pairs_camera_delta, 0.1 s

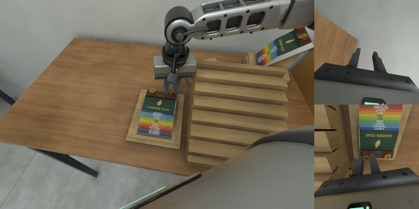R 47 -50 484, 0 58 82, -100 7 -5, 19. L -461 -106 382, -24 -64 73, -5 -74 -67, 36. Base. Head -23 55. Camera 446, 0 -57 -82

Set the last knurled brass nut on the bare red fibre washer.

R: position x=-1 y=+1 z=+4 grip=-18 | L: position x=+0 y=+0 z=+0 | base forward=+0 left=+0 turn_left=+0.0
